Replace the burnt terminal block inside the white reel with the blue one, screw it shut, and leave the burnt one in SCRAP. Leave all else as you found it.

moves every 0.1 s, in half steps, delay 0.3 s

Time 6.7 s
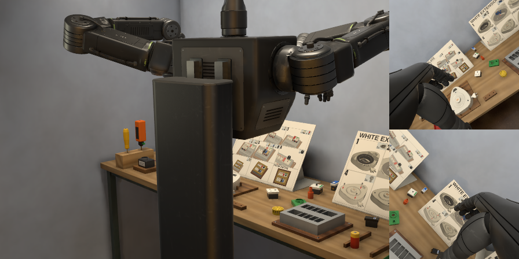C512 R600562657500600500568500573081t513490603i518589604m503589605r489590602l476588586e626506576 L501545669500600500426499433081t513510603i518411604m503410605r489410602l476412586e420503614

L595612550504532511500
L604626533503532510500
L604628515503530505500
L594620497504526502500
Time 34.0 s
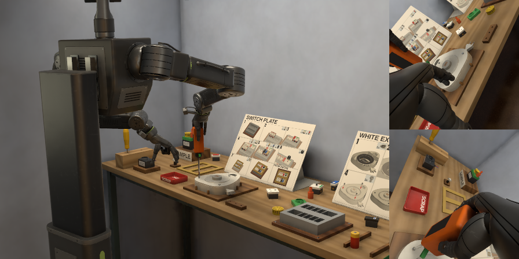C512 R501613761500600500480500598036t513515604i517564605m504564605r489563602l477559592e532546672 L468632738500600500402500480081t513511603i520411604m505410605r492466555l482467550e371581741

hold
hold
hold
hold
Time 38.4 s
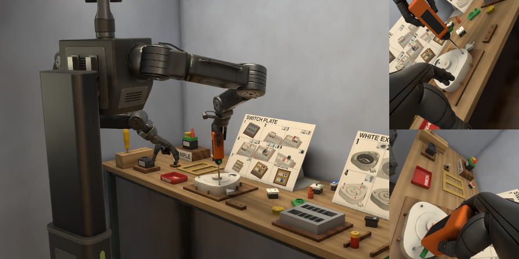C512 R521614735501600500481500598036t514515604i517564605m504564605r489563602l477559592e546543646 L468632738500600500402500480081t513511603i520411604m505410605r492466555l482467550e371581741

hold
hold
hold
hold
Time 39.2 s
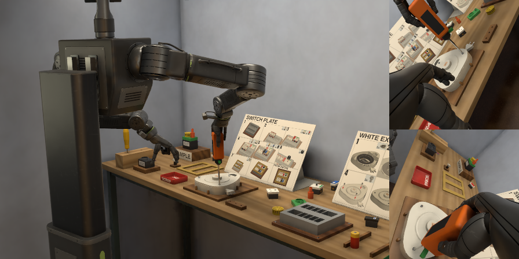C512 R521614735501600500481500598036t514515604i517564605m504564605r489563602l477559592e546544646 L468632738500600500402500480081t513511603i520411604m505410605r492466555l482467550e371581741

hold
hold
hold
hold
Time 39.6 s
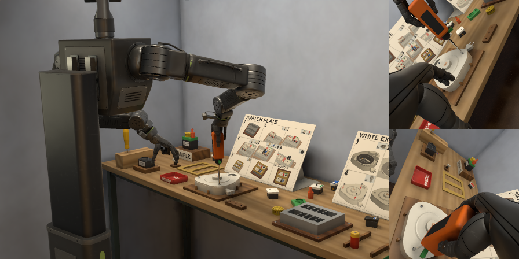C512 R521614735501600500481500598036t514515604i517564605m504564605r489563602l477559592e546544646 L468632738500600500402500480081t513511603i520411604m505410605r492466555l482467550e371581741

hold
hold
R500514496
hold
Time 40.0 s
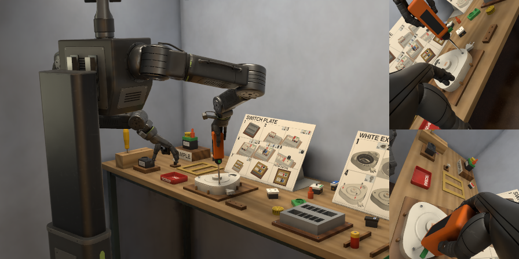C512 R521614736501600501481500598036t514515604i517564605m504564605r489563602l477559592e546543646 L468632738500600500402500480081t513511603i520411604m505410605r492466555l482467550e371581741

hold
R501514497
hold
hold
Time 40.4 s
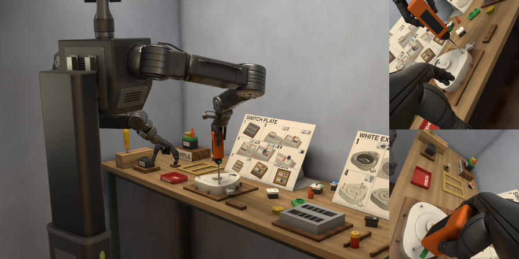C512 R521614735501600501481500598036t514515604i517564605m504564605r489563602l477559592e546543646 L468632738500600500402500480081t513511603i520411604m505410605r492466555l482467550e371581741

R501514495
hold
R501514495
hold
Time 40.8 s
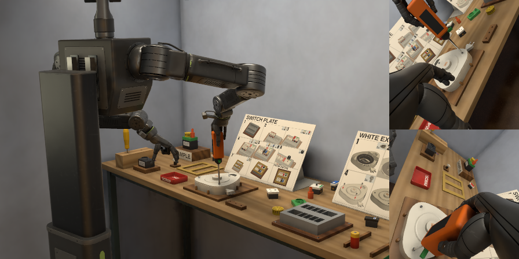C512 R521613736501600501481500598036t514515604i517564605m504564605r489563602l477559592e546543646 L468632738500600500402500480081t513511603i520411604m505410605r492466555l482467550e371581741

R501514497
hold
hold
hold
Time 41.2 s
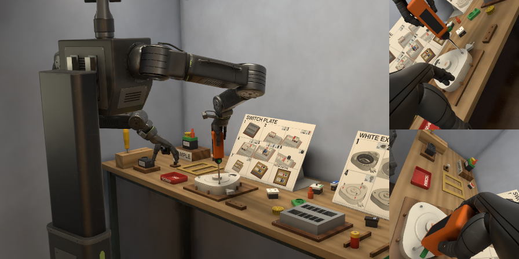C512 R521613735501600501481500598036t514515604i517564605m504564605r489563602l477559592e546543646 L468632738500600500402500480081t513511603i520411604m505410605r492466555l482467550e371581741

hold
hold
hold
hold
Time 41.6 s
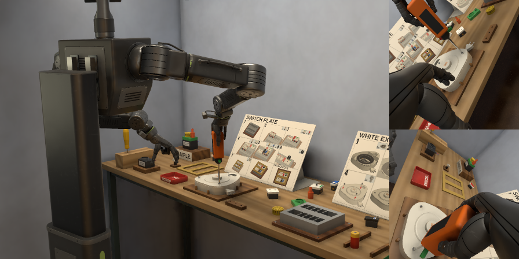C512 R521613736501600500481500598036t514515604i517564605m504564605r489563602l477559592e546543646 L468632738500600500402500480081t513511603i520411604m505410605r492466555l482467550e371581741

hold
hold
hold
hold
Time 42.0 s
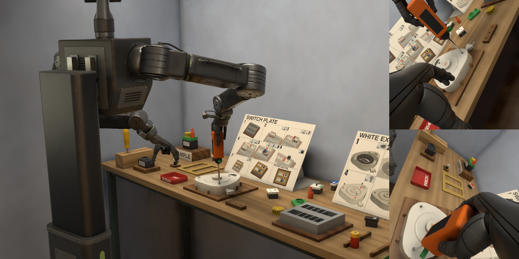C512 R521613736501600500481500598036t514515604i517564605m504564605r489563602l477559592e546543646 L468632738500600500402500480081t513511603i520411604m505410605r492466555l482467550e371581741

hold
hold
hold
hold
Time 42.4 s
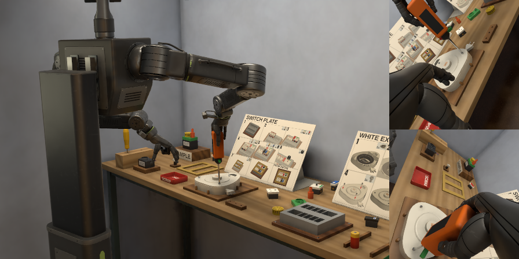C512 R521613736501600500481500598036t514515604i517564605m504564605r489563602l477559592e546543646 L468632738500600500402500480081t513511603i520411604m505410605r492466555l482467550e371581741

R500504496
R500494496
R500484496
R502474499
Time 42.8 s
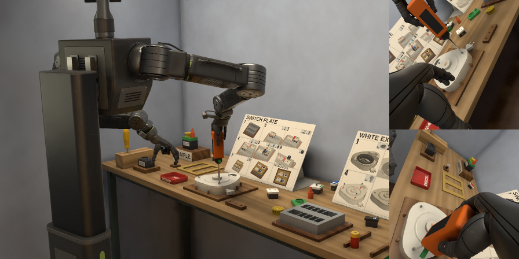C512 R521613736501600500481500598036t514515604i517564605m504564605r489563602l477559592e546543646 L468632738500600500402500480081t513511603i520411604m505410605r492466555l482467550e371581741

R502466508e502478508
R505468520e499476522
R516478546e489486544
R527490572500498500500
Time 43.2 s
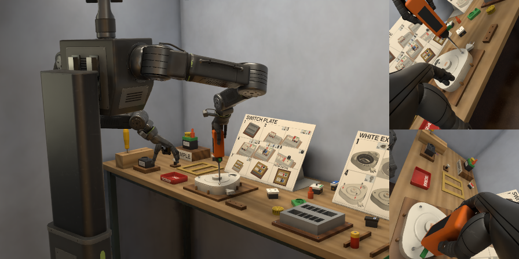C512 R522611736501600500481500598036t514515604i517564605m504564605r489563602l477559592e547542645 L468633738500600500402500480081t513511603i520411604m505410605r492466555l482467550e371581741

R535498593
R539502605500496500500
R540500602
R535500593
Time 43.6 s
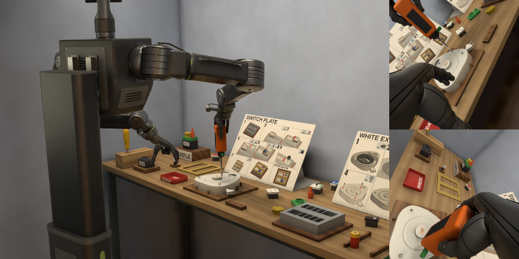C512 R524608742501600500481501598036t514515604i517564605m504564605r489563602l477559592e546540651 L468632738500600500402500480081t513511603i520411604m505410605r492466555l482467550e370581741

R526504571
R517510548503500501500
R509508523
R504504507502500499500
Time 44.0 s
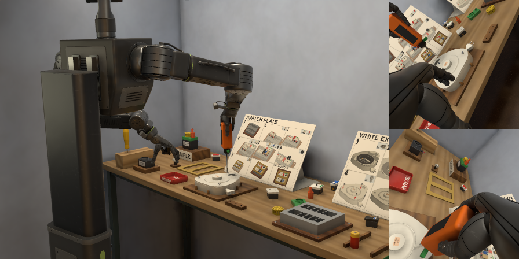C512 R531609760500600499479501598036t514515604i517564605m504564605r489563602l477559592e537543666 L468632738500600500402500480081t513511603i520411604m505410605r492466555l482467550e370581741

hold
hold
hold
hold
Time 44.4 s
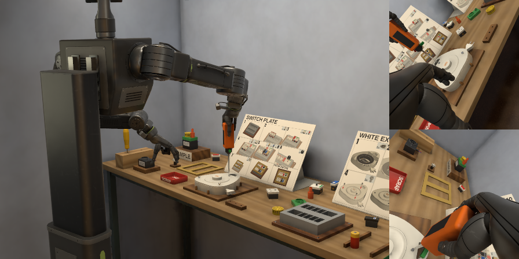C512 R534610767500600499479501598036t514515604i517564605m504564605r489563602l477559592e531546673 L468632738500600500402500480081t513511603i520411604m505410605r492466555l482467550e370581741

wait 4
R497502495
R496510493
R497514495
R497514495
R498508497
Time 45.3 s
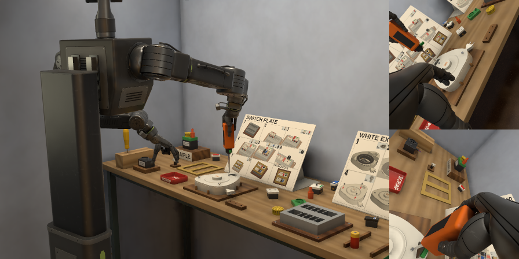C512 R534611767500600500479501598036t514515604i517564605m504564605r489563602l477559592e531547673 L468632738500600500402500480081t513511603i520411604m505410605r492466555l482467550e370581741

R498504497
hold
R497500495
R499502494
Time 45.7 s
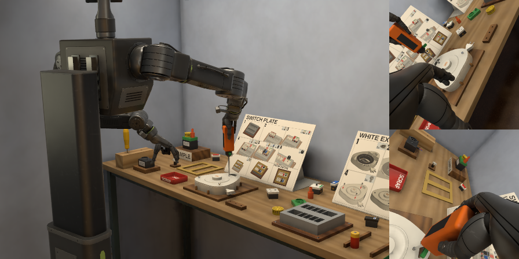C512 R534614766500600500479501598036t514515604i517564605m504564605r489563602l477559592e530548673 L468632738500600500402500480081t513511603i520411604m505410605r492466555l482467550e370581741

hold
R500506496
R499508498t503534488
R499510498
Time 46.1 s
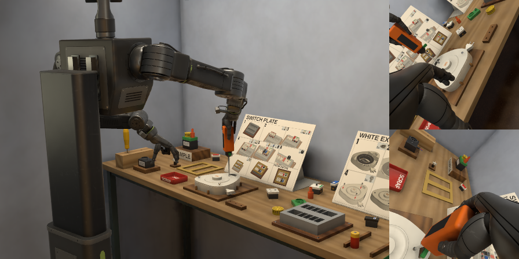C512 R533614766500600500479500598036t514515604i517564605m504564605r489563602l477559592e530549673 L468632738500600500402500480081t513511603i520411604m505410605r492466555l482467550e370581741

R500512496
R500512496
hold
hold
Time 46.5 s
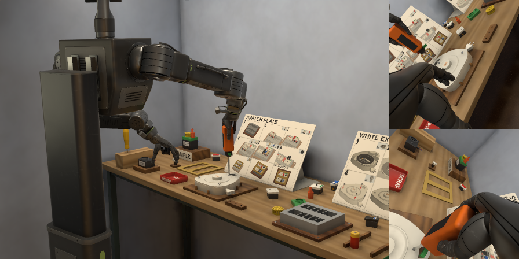C512 R533614766500600500479500598036t515515604i517564605m504564605r489563602l477559592e530549674 L468632738500600500402500480081t513511603i520411604m505410605r492466555l482467550e370581741

hold
Rt500534488m500491498
hold
hold
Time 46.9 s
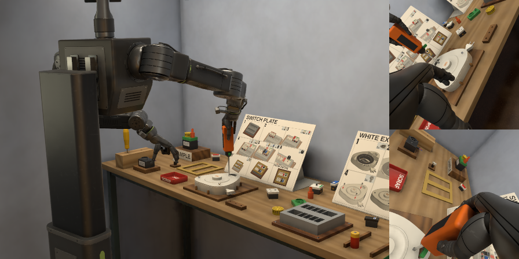C512 R533614766501600500479500598036t515515604i517564605m504563604r489562602l477559592e530549674 L467632738500600500402500480081t513511603i520411604m505410605r492466555l482467550e371581741

hold
hold
hold
hold
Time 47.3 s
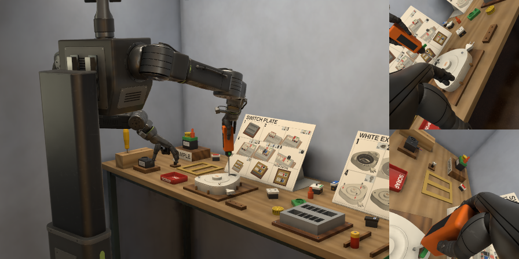C512 R533614766501600500479500598036t515515604i517564605m503563604r489562602l477559592e530549674 L467632738500600500402500480081t513511603i520411604m505410605r492466555l482467550e371581741

hold
Rt499534488
R501514495
hold
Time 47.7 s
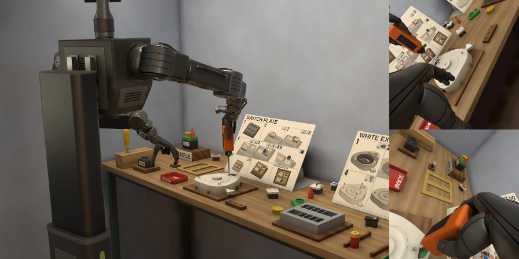C512 R533614766501600500479500598036t515515604i517564605m503563604r489562602l477559592e530549674 L467632738500600500402500480081t513511603i520411604m505410605r492466555l482467550e371581741

hold
hold
R500514496
hold
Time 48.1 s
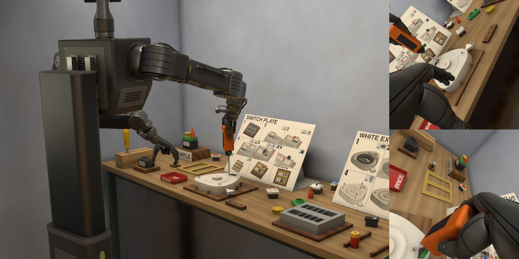C512 R533614766501600500479500598036t514515604i517564605m503564604r489563602l477559592e530549674 L467632738500600500402500480081t513511603i520411604m505410605r492466555l482467550e371581741

hold
hold
hold
R501514495t502534488
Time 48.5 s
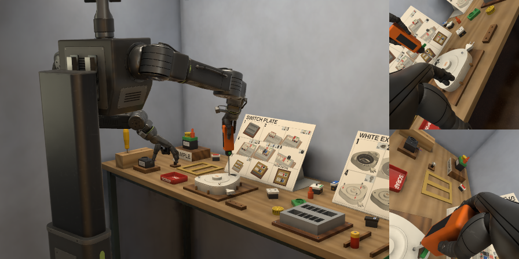C512 R533613766501600500479500598036t514515604i517564605m503564605r489563602l477559592e530549674 L467632738500600500402500480081t513511603i520411604m505410605r492466555l482467550e371581741

hold
hold
hold
hold
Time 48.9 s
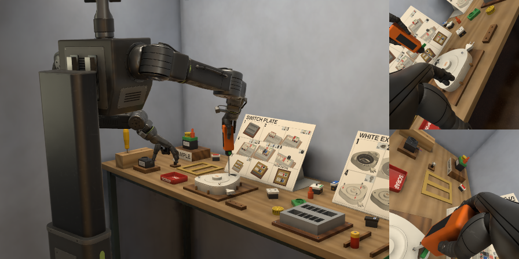C512 R533613766501600500479500598036t514515604i517564605m503564605r489563602l477559592e530549674 L467632738500600500402500480081t513511603i520411604m505410605r492466555l482467550e371581741

hold
hold
hold
hold
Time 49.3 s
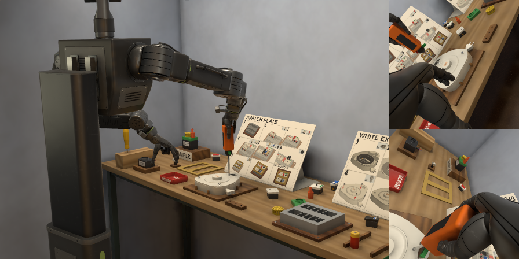C512 R533613766501600500479500598036t514515604i517564605m503564605r489563602l477559592e530549674 L468632738500600500402500480081t513511603i520411604m505410605r492466555l482467550e371581741

hold
hold
hold
hold
